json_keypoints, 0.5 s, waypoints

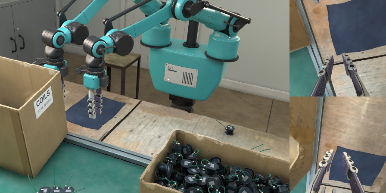R 709 -320 838, 0 0 -100, -100 0 0, 30. L 709 -149 838, 0 0 -100, -100 -1 0, 30. Camera 1668 433 1480, -83 -33 -45, -40 91 6
{"right": {"points": [709.3, -320.5, 957.9, 733.6, -319.9, 837.8, 684.0, -320.0, 838.0]}, "left": {"points": [709.2, -148.5, 958.3, 684.6, -148.7, 838.3, 734.2, -148.4, 838.3]}}

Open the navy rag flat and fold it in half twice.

{"right": {"points": [708.0, -320.5, 984.7, 732.3, -319.9, 864.6, 682.8, -320.1, 864.8]}, "left": {"points": [707.5, -148.7, 984.3, 683.0, -148.9, 864.2, 732.6, -148.6, 864.4]}}
